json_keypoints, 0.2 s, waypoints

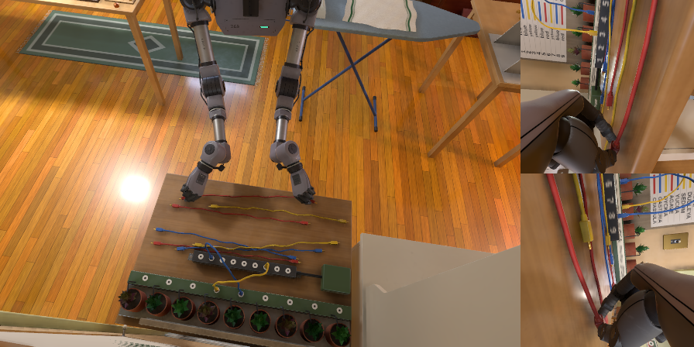R 705 -259 20, 19 -71 -68, 98 9 17, 0, tips 11 36 123, 21 55 125, 5 43 68, -11 41 60, -27 38 55. L 715 249 20, 29 68 -67, -96 23 -18, 0, tips 12 -37 123, 21 -56 125, 5 -43 68, -11 -40 61, -27 -38 55. Base. Camera 1222 -1 1158, -48 4 -87, 1 100 3
{"right": {"points": [682.2, -173.6, 101.0, 694.8, -259.9, 17.9, 714.4, -258.1, 21.4], "thumb": [11.4, 36.2, 123.2], "index": [21.1, 54.8, 124.9], "middle": [5.0, 43.4, 67.7], "ring": [-11.5, 40.5, 60.0], "little": [-27.2, 37.8, 54.9]}, "left": {"points": [680.4, 167.3, 100.8, 705.3, 251.3, 18.2, 724.4, 246.7, 21.7], "thumb": [11.7, -37.3, 123.0], "index": [21.2, -56.0, 125.0], "middle": [5.0, -43.3, 68.4], "ring": [-11.4, -40.4, 60.5], "little": [-27.1, -37.7, 55.0]}, "base": [0.0, 0.0, 0.000]}

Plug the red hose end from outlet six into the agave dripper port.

{"right": {"points": [682.1, -173.6, 102.9, 694.8, -259.9, 19.9, 714.4, -258.1, 23.4], "thumb": [19.4, 56.2, 115.1], "index": [19.2, 34.5, 115.1], "middle": [5.0, 43.4, 64.7], "ring": [-11.5, 41.5, 57.0], "little": [-27.2, 38.8, 52.9]}, "left": {"points": [679.9, 168.2, 102.8, 704.8, 252.2, 20.2, 724.0, 247.6, 23.7], "thumb": [18.8, -57.0, 116.1], "index": [19.2, -35.7, 115.6], "middle": [5.0, -43.3, 66.2], "ring": [-11.4, -40.4, 58.3], "little": [-27.1, -37.7, 54.2]}, "base": [0.1, 0.0, 0.000]}
